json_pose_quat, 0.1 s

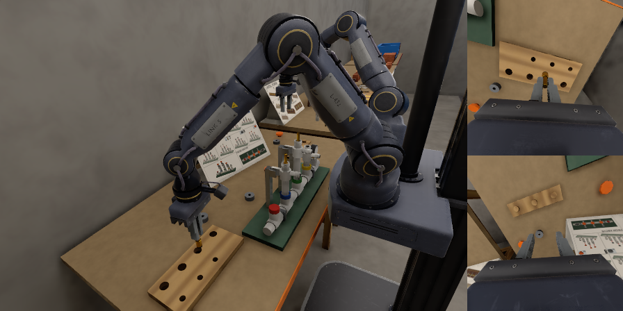R 522 -360 242, -1 0 -100, 23 97 0, 44. L 405 497 164, 1 0 -100, -17 98 0, 9. Base. Camera 19 824 628, 53 -72 -45, -83 -55 -9
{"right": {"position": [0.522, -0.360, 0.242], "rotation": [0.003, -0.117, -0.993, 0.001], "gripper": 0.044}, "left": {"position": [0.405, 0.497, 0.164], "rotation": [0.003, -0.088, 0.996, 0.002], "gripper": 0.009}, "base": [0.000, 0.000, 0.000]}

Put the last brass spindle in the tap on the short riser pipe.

{"right": {"rotation": [0.002, -0.117, -0.993, 0.001]}, "left": {"position": [0.410, 0.444, 0.189], "rotation": [0.002, -0.070, 0.998, 0.002], "gripper": 0.000}}
